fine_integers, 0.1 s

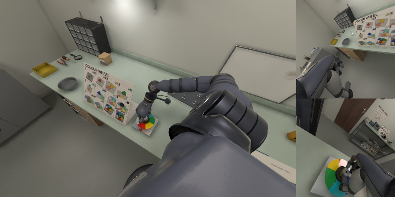R 348 -273 72, 0 0 -100, -12 99 0, 14, tips 17 26 107, 18 67 107, 6 43 74, -10 40 66, -21 39 59. L 511 220 337, 0 0 -100, -92 39 0, 31, tips 16 -15 107, 16 -79 108, 6 -44 74, -10 -40 66, -21 -39 59. Head -45 52. Camera 103 -53 703, 44 -43 -79, -71 -71 0
34763,-27279,7218,-1810,31342,3,1414,1744,2604,10663,1755,6709,10739,646,4327,7378,-969,3982,6582,-2141,3886,5913,51073,22037,33692,17362,-26156,-16,3092,1599,-1520,10726,1587,-7854,10793,604,-4370,7431,-992,-4036,6591,-2123,-3940,5934,-7850,9081

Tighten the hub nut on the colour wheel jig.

34752,-27280,7224,-1804,31345,2,1064,1688,2721,10666,1746,6209,10800,647,4328,7388,-971,3982,6542,-2124,3887,5925,51096,22024,33687,17347,-26165,-17,3152,1593,-1514,10723,1527,-7903,10759,606,-4375,7366,-998,-4056,6594,-2092,-3939,5935,-7843,9081
